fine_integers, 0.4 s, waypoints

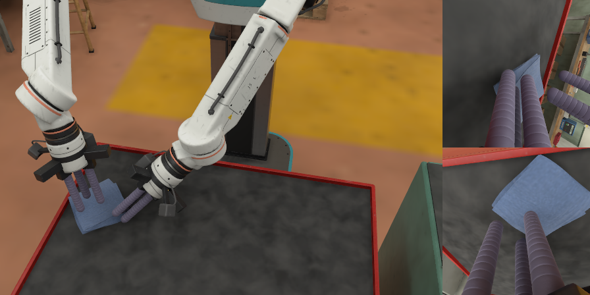R 825 -181 1017, 19 19 -96, -74 -61 -27, 33. L 822 -115 984, 40 -65 -64, 45 -47 76, 11. Camera 1327 205 1766, -68 -14 -72, -20 98 0
82512,-18096,101695,-26079,12198,-1327,3258,82200,-11494,98386,21419,7738,2211,1071

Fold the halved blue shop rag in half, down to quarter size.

79044,-17664,101877,-25991,9132,1013,3708,82197,-11518,98332,21472,7760,2208,1100
